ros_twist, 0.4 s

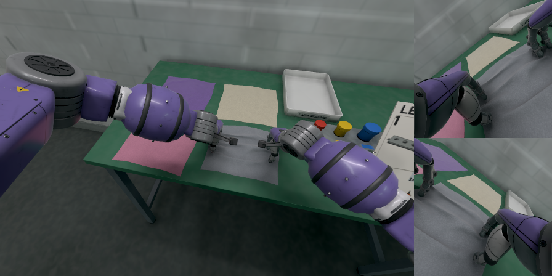R 554 -120 15, 0 0 -100, 100 3 0, 44, tips 15 17 124, 21 68 124, 4 84 125, -13 71 122. L 549 74 16, 1 0 -100, -100 3 -1, 43, tips 15 -20 124, 21 -66 126, 4 -90 125, -13 -51 122. Base. Head 12 50. Camera 138 16 540, 63 13 -77, 21 -98 0

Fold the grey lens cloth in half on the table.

right_twist: {linear: {x: 0.000, y: 0.000, z: 0.000}, angular: {x: 0.00, y: 0.00, z: 0.00}}
right_gripper: {position: 0.000}
right_thumb: {thumb_x: 0.006, thumb_y: 0.046, thumb_z: -0.021}
right_index: {index_x: 0.000, index_y: -0.046, index_z: -0.013}
right_middle: {middle_x: 0.000, middle_y: -0.040, middle_z: -0.007}
right_ring: {ring_x: 0.000, ring_y: -0.033, ring_z: 0.001}
left_twist: {linear: {x: 0.000, y: 0.000, z: 0.000}, angular: {x: 0.00, y: 0.00, z: 0.00}}
left_gripper: {position: 0.034}
left_thumb: {thumb_x: 0.000, thumb_y: -0.012, thumb_z: 0.000}
left_index: {index_x: 0.000, index_y: -0.009, index_z: -0.002}
left_middle: {middle_x: 0.000, middle_y: 0.000, middle_z: 0.000}
left_ring: {ring_x: 0.000, ring_y: 0.005, ring_z: 0.000}
cmd_vel: {linear: {x: 0.000, y: 0.000}, angular: {z: 0.000}}
head: {pan: 0.00, tilt: 0.00}
